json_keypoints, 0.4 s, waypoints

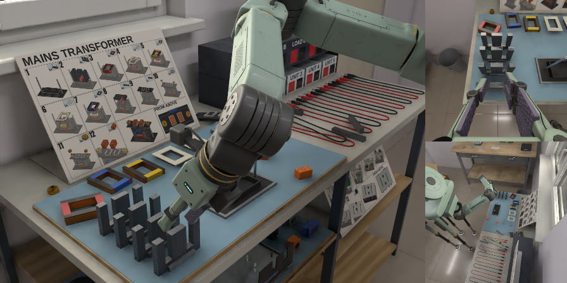R 530 464 110, 57 -8 -82, -14 -99 0, 35. Base. Camera 168 894 512, 51 -74 -44, -83 -56 0
{"arm": {"points": [461.2, 473.9, 208.4, 533.3, 491.5, 110.1, 525.8, 436.7, 110.3]}, "base": [0.0, 0.0, 0.000]}

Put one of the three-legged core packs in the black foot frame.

{"arm": {"points": [462.8, 469.8, 200.5, 534.3, 488.2, 102.0, 526.9, 433.4, 101.9]}, "base": [0.0, 0.2, 0.000]}
